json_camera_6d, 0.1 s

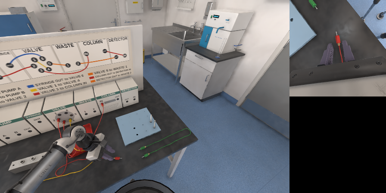R -171 297 595, 50 66 56, -2 66 -75, 26. Base. Head 0 41. Camera 664, 0 -75 -66
{"arm": {"position": [-0.171, 0.297, 0.595], "rotation": [0.865, -0.366, -0.342, -0.021, 0.657, -0.754], "gripper": 0.026}, "base": [0.000, 0.000, 0.000], "head": [-0.001, 0.716]}

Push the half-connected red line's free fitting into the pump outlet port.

{"arm": {"position": [-0.160, 0.313, 0.609], "rotation": [0.866, -0.367, -0.341, -0.019, 0.656, -0.754], "gripper": 0.026}, "base": [0.000, 0.000, 0.000], "head": [0.002, 0.716]}
